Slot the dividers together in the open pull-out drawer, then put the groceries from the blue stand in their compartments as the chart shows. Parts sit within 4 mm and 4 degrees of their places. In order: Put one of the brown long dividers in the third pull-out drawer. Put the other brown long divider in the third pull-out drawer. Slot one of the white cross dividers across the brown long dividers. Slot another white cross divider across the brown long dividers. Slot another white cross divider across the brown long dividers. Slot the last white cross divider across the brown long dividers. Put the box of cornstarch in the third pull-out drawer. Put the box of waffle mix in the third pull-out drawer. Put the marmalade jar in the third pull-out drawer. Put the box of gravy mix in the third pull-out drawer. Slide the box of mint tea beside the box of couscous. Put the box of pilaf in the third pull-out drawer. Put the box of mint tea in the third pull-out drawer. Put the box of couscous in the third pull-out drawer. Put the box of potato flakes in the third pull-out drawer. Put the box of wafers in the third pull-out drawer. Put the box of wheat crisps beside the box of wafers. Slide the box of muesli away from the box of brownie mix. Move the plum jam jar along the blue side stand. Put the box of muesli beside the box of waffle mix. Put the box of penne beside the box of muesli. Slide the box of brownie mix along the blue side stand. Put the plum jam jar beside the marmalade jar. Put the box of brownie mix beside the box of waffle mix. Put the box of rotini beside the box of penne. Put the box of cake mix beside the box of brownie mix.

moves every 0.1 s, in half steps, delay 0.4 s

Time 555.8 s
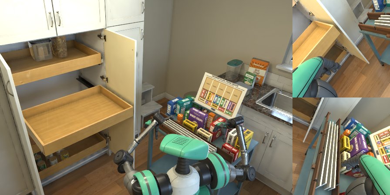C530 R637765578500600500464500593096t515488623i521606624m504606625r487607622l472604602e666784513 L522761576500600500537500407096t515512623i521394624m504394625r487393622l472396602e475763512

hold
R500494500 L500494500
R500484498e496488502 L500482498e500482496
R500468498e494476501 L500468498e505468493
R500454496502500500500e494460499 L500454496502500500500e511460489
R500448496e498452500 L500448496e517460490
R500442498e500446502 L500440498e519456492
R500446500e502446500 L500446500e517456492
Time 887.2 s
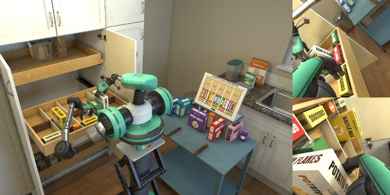C530 R408768702467588536426500432045t516518624i524578625m507577625r490543556l478542551e512740667 L399754607484598512439500421057t515490624i523417625m506417625r490460566l478461560e390747511

hold
hold
hold
R502510498498498496500
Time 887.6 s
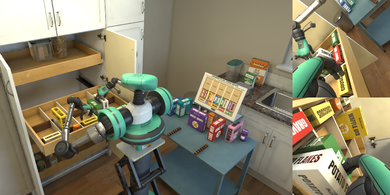C530 R408774702467587536426500432045t516518624i524577625m507577625r490543556l478542551e512742666 L399754607484598512439500421057t515490624i523417625m506417625r490460566l478461560e390747511

hold
R502510498
hold
hold
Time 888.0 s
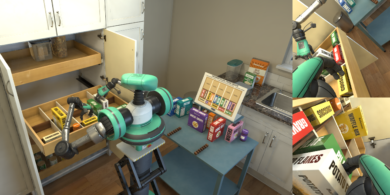C530 R408774702467587536426500433045t516518624i524577625m506577625r490543556l478542551e512743666 L399754606484598512439500421057t515490624i523417625m506417625r490460566l478461560e390747511

R504508498
R506506499
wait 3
R502504500t501522495i500489499m499488497e504494502
R500500500500500500500t500499500i500499500m500499500
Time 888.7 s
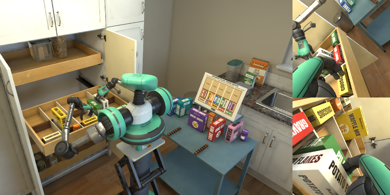C530 R408774702467588536426500432045t516518624i523578625m506577625r490543556l478542551e512742666 L399754606484598512439500421057t515490624i523417625m506417625r490460566l478461560e390747511

Ri500501500m500501500
Rt500499500i500502500m500502500
R502500500i500502500m500502500
Rt500499500i500502500m500502500
Rt500491500i500508500m500508500r500499502l500499503
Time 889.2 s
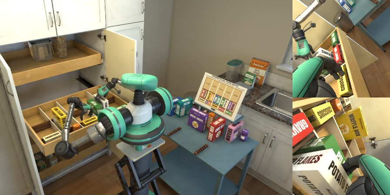C530 R408774702467587536427500432048t516515624i524578625m506578625r490543556l478542551e513742667 L399754606484598512439500421057t515490624i523417625m506417625r490460566l478461560e390747511

R500496500i500508500r500498506
R500476500t500495500i500505500m500504500r500500505l501498506
R502454498i500499500m500499500r500499503
R509430491t500501500i500497500r500500502l500500503
R518424482t500501500i500497500m500498500r500500502l500500502
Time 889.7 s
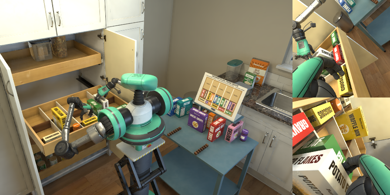C530 R408774702467588536427500432056t515513624i524583625m506583625r490542557l478541551e513742667 L399754607484598512439500421057t515490624i523417625m506417625r490460566l478461560e390747511

R541440458502500500500t500501500r500500502
R566470435r500500502
R580490421500502500500r500500502l501500501
R582494419500502500500r500500502
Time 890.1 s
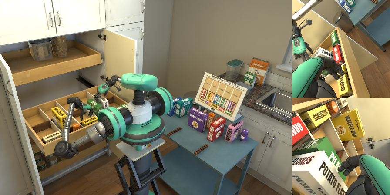C530 R409766701467588536426500432064t515507624i524586625m506586625r490541562l478539557e513739668 L399754607484598512439500421057t515490624i523417625m506417625r490460566l478461560e390747511

R580496419r500499501e593508501
R578494419500500500500r500499501
R578496421
R573494424500500500500
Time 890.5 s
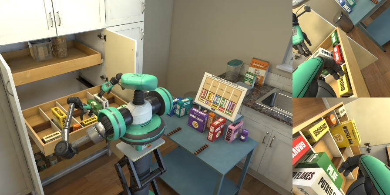C530 R420757690467587537426500433062t515508624i524585625m506585625r490541565l478539559e527741670 L399754606484598512439500421057t515490624i523417625m506417625r490460566l478461560e390747511

R562496437
R546498453
R525500475
hold
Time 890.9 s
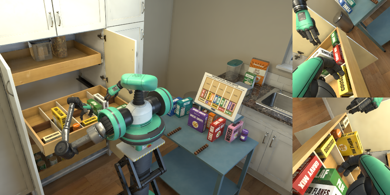C530 R436756673466586538426500433062t515508624i524585625m506585625r490540566l479539559e545742669 L399754606484598512439500421057t515490624i523417625m506417625r490460566l478461560e390747511

hold
hold
R480498520
R457496541
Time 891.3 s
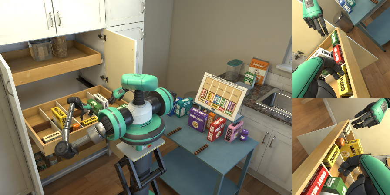C530 R445755663466586538426500433062t515508624i524585625m506585625r490540566l479539559e556740668 L399754606484598512439500421057t515490624i523417625m506417625r490460566l478461560e390747511

R436496563
R427498574
R420496577498500502500
R420496577
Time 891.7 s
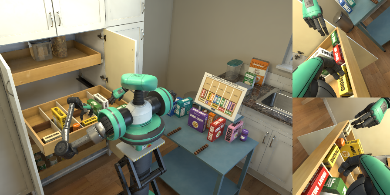C530 R444755664466586537426500433062t515508624i524585625m506585625r490540566l479539559e554740668 L399754606484598512439500421057t515490624i523417625m506417625r490460566l478461560e390747511

R420494577
R422494578502498502500
R423498576
R429506570500500502500
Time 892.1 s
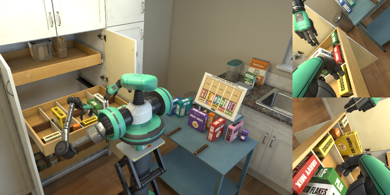C530 R430755678467587536426500433062t515508624i524585625m506585625r490540566l479539559e538742670 L399754607484598512439500421057t515490624i523417625m506417625r490460566l478461560e390747511

R450524549
R475536527
R493530511
hold
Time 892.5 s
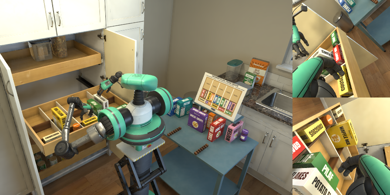C530 R414754694466587536427499432062t515508624i524585625m506585625r490540566l479539559e520738670 L399754606484598512439499421057t515490624i523417625m506417625r490460566l478461560e390747511

hold
hold
R500520500502502500500
R500542500504504500500
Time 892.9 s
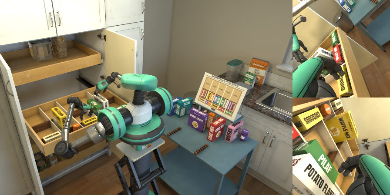C530 R407760701466587536426499432062t515508624i524585625m506585625r490540566l479539559e511737669 L398754607484598512439500421057t515490624i523417625m506417625r490460566l478461560e390747511

R500552500
R502548500
R500542500
R500538500
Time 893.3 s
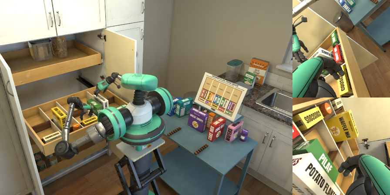C530 R407761702466587537426499433062t515508624i524585625m506585625r490540566l479539559e512738668 L399754606484598512439500421057t515490624i523417625m506417625r490460566l478461560e390747511

R498522500
hold
Ri500501500
hold
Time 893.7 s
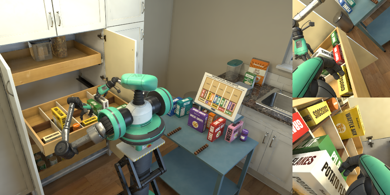C530 R407771702466586538425500434062t515508624i524585625m506585625r490540566l479539559e513742667 L399754607484598512439500421057t515490624i523417625m506417625r490460566l478461560e390747511

Rt500503500i500497500m500497500
Rt500505500i500495500m500495500
Rt500505500m500495500
Rt500505500i500495500m500495500
Rt499500500i500495500m500495500
Ri500495500m500495500
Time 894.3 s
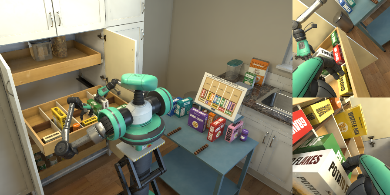C530 R407774702466586538425500434060t515509624i524584625m506584625r490540566l479539559e513743666 L399754606484598512439500421057t515490624i523417625m506417625r490460566l478461560e390747511

Rt500499500i500501500m500495500
Rt501517498i500494499m500494498r500500499l500500499
Rt502534493i499486497m500488496r500500497l500500497
Rt504546486i498478495m500481493
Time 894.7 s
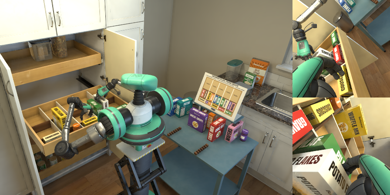C530 R407774702466586538425500434050t515513624i524577625m506578625r490540566l479539559e513743666 L399754607484598512439500421057t515490624i523417625m506417625r490460566l478461560e390747511

Rt504543486m499480493r500500497
Rt504544485i498476494m499477492r500500497l501501498
Rl501501498
Rr500500497l501501498
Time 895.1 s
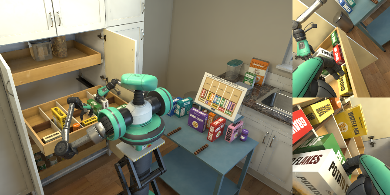C530 R407774702466586538425500434046t515515624i524576625m506576625r490540564l479539557e513743666 L399754607484598512439500421057t515490624i523417625m506417625r490460566l478461560e390747511

Rt504544484l500500498
R504496498m499478492r500501497l500500498
R506494499
R506498499r500501498l500501498
R504504498
hold
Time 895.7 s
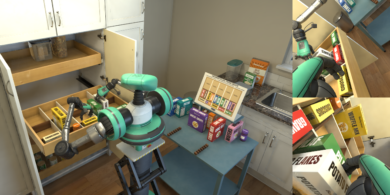C530 R407774702466586538425500434045t515516625i524575625m506575625r490540559l479540553e513743666 L399754606484598512439500421057t515490624i523417625m506417625r490460566l478461560e390747511

Rr500501499
hold
hold
Rt502523495i498488498m500488497 Lt500505500i500494500m500494500
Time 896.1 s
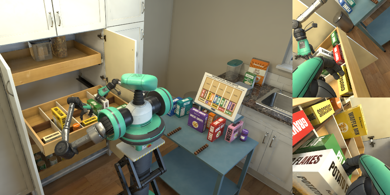C530 R408774702466586538425500434044t515516624i524575625m506575625r490541557l478541551e514744667 L399754606484598512439500421057t515490624i523417625m506417625r490460566l478461560e390747511

Rt500499500i500499500m500499500 Lt500508500i500491500m500491500
Ri500501500m500501500r500499500
Rt500499500i501502500m500502500
Ri500502500m500502500
Rt501499500i500502500m500502500
Rt501493500i500508500m500508500r500499502l500500502
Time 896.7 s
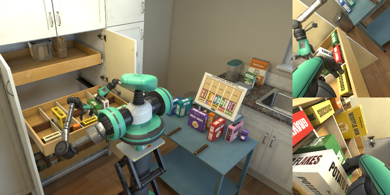C530 R408774701466586538425500434047t515514625i524576625m506576625r490542556l478541551e514744667 L399754606484598512439500421070t515495624i523410625m506411625r490460566l478461560e390747511

Ri500509500m500509500r500499506l500499503
Rt500496500i500506500m500506500r500499505l500498506
Rt499500500i499501500m500501500
Rt500502500m500498500r500500502l500500503
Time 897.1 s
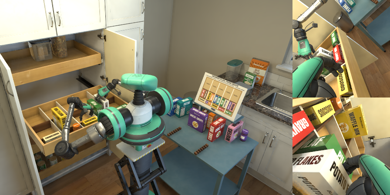C530 R408775701466586538425500434052t515512624i524579625m506579626r490541557l478541551e515744667 L399754607484598512439500421074t515497624i523408625m506409625r490460566l478461560e390747511

Rr500500502l501500502
Rm500499500r500500502
Rr500500502
Rl500500501
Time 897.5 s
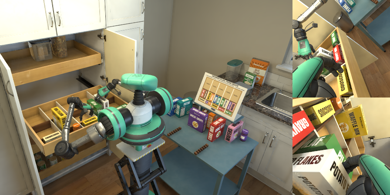C530 R408775702466586538425500434063t515508624i524585626m506586626r491540562l478540557e515744667 L399754607484598512439500421074t515497624i523408625m506409625r490460566l478461560e390747511

Rr500500502
R500488500r499501501 L501500506504502502500
R500466500 L504500519507506509500
R504442496e502472514 L506502531513510514500
R515424492498500498500 L509502539518512518500
R537430476495502495500 L511504544520514522500
R565456457491506493500 L511504546520514522500
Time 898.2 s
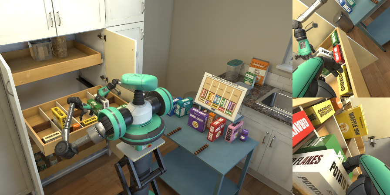C530 R408774701466586538425500434062t515509624i523585626m506585626r490540566l479539559e514744667 L399754607483598513438500421074t515497624i523408625m506409625r490460566l478461560e390747511

R585480444489508491500 L509504539516514518500
R592490440487508488500 L508502531514510514500
R592490438485508488500 L504502519509506509500
R592490436485508488500 L501502508
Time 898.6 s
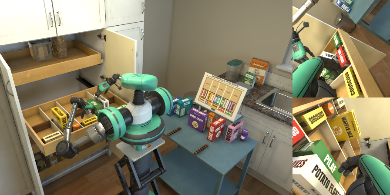C530 R411761699467587537425500434062t515509624i523585626m506585626r490540566l479539559e517739670 L400754615474593525432501426074t515497624i523408625m506409625r490460566l478461560e391749514

R592490436485506488500
R592492438485506488500
R592492438485508488500
R590492440487508488500
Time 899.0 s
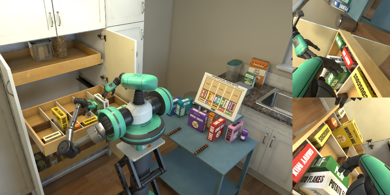C530 R429757687475592531421499438062t515509624i523585626m506585626r490540566l479539559e533741671 L401755622466587536427500432074t515497624i523408625m506409625r490460566l478461560e391751517

R579492447489506491500
R561494457489504491500e564470489
R539496472
R518498488496502496500
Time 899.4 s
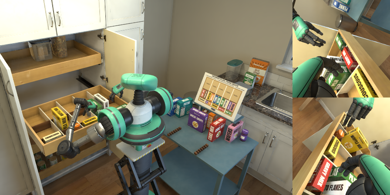C530 R450755672484596523418499443062t515509624i523585626m506585626r490540566l479539559e555738669 L401755622466587536427500432074t515497624i523408625m506409625r490460566l478461560e391752518

hold
R498500500498500500500
R500500500
hold
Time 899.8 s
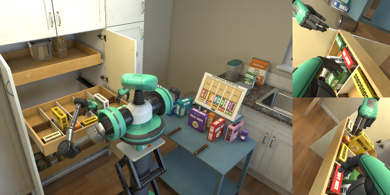C530 R461754664488598518416500445062t515509624i523585626m506585626r490540566l479539559e563733667 L401755622466587536427500432074t515497624i523408625m506409625r490460566l478461560e391751517

hold
hold
hold
L498500500
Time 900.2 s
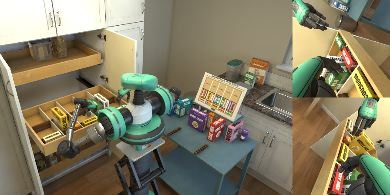C530 R461754664489598517416500446062t515509624i523585626m506585626r490540566l479539559e563733667 L401755622466587536427500432074t515497624i523408625m506409625r490460566l478461560e391751517

hold
hold
hold
B499500498
B497497490
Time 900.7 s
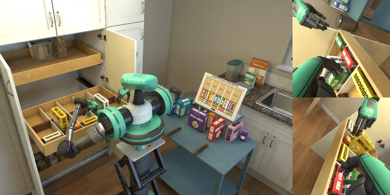C530 R461754664489598517416500446062t515509624i523585626m506585626r490540566l479539559e564733667 L401755622466587536427500432074t515497624i523408625m506409625r490460566l478461560e391751517

B494494479
B491491467
B488488456
B485485446
B482482437
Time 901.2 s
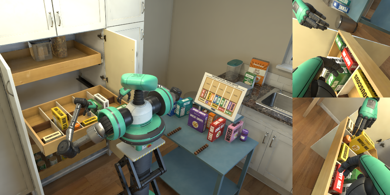C530 R464754664490598517415500447062t515509624i523585626m506585626r490540566l479539559e565733666 L402755624467587537426500433074t515497624i523408625m506409625r490460566l478461560e392751518

B479481429
B477479423
B476479419
B476478417
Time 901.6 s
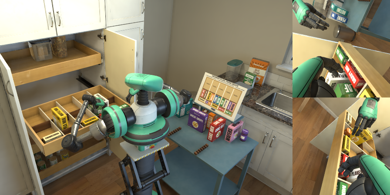C530 R485754667492598518409500459062t515509624i523585626m506585626r490540566l479539559e583733657 L419755635472587541417500444074t515497624i523408625m506409625r490460566l478461560e394751530

B475478417
L498500500502500500500 B476477418
B477478420
B478480425
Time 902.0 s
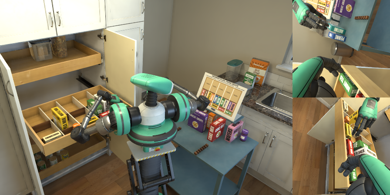C530 R521754665496598520402500480062t515509624i523585626m506585626r490540566l479539559e613733634 L449755648482587546407500463074t515497624i523408625m506409625r490460566l478461560e401751551

B479482431
B482484439
B486486448
B489488459
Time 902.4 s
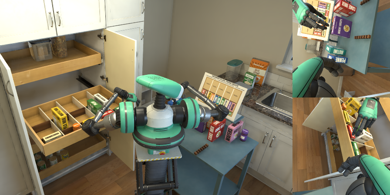C530 R561754653501598520400500506062t515509624i523585626m506585626r490540566l479539559e645733595 L488755655494587550401500488074t515497624i523408625m506409625r490460566l478461560e418751576

B492491470
B495495482
B498498491
B499497491
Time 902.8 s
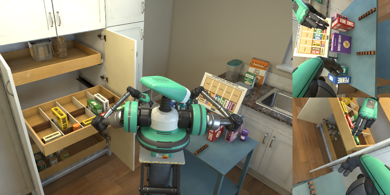C530 R580753642504598520402500520062t515509624i523585626m506585626r490540566l479539559e655733576 L508755654501586550400500502074t515497624i523408625m506409625r490460566l478461560e427751585

B500493483
B500488471
B500483459
B500479448
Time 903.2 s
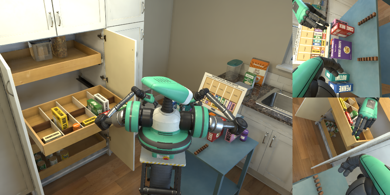C530 R587754638505598520403500524062t515509624i523585626m506585626r490540566l479539559e659733566 L515755654503586550400500507074t515497624i523408625m506409625r490460566l478461560e432751589

B500475439
B499472431
B499470425
B499469420
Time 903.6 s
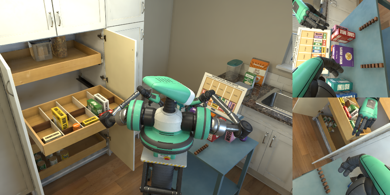C530 R600754633507598519406500533062t515509624i523585626m506585626r490540566l479539559e664733556 L531755655508587549401500516074t515497624i523408625m506409625r490460566l478461560e440751596

B498467417
L500498498 B498466416
B499467417
B499468420
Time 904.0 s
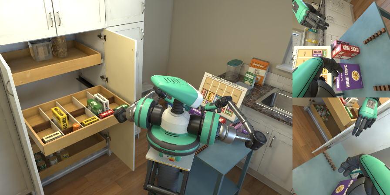C530 R632754614511598517416500554062t515509624i523585626m506585626r490540566l479539559e678733522 L569755652519587546408500538074t515497624i523408625m506409625r490460566l478461560e470751616

B499470425
B499473432
B499476439
B499479448
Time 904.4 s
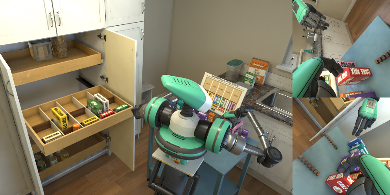C530 R657754591514598515429500570062t515509624i523585626m506585626r490540566l479539559e681733496 L603755641528587541417500556074t515497624i523408625m506409625r490460566l478461560e494751626

B500483459
B500488471
B500493483
hold
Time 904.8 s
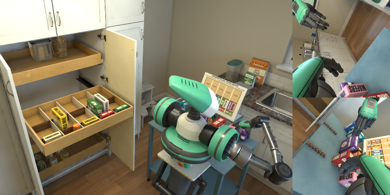C530 R674754566517598512443500582062t515509624i523585626m506585626r490540566l479539559e680733467 L630755625535587535430500571074t515497624i523408625m506409625r490460566l478461560e522751631

hold
hold
hold
hold
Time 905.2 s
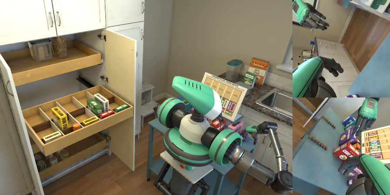C530 R679754555517598511449500586062t515509624i523585626m506585626r490540566l479539559e678733453 L640755617538587533435500576074t515497624i523408625m506409625r490460566l478461560e535751631

L521510512
L541522529
L559532543500498500500
L571536551
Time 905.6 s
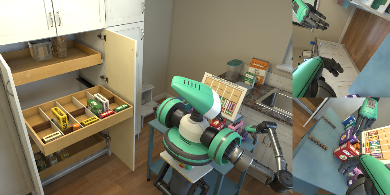C530 R679754555518598510449500586062t515509624i523585626m506585626r490540566l479539559e678733453 L640755618538586532435500576074t515497624i523408625m506409625r490460566l478461560e535751631

L576540553
L576540553
L576540555
L576540555502498498500
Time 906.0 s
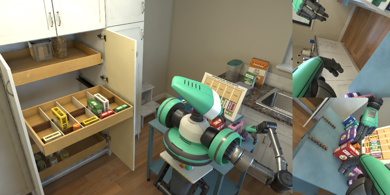C530 R679754555518598510449500586062t515509624i523585626m506585626r490540566l479539559e678733453 L649760624538587533435500576074t515497624i523408625m506409625r490460566l478461560e541753631

L576540555
L576540555
L578540555500498498500
L576540555
